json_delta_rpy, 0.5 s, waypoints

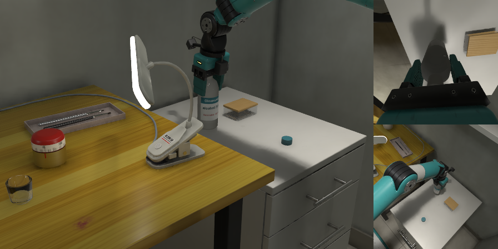R 852 -71 124, 14 0 -99, 5 -100 0, 57. Camera -65 829 588, 68 -61 -41, -67 -75 0

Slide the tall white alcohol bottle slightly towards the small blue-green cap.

{"arm": {"position": {"x": -1.4, "y": -1.7, "z": -6.0}, "grip": 0.50}}
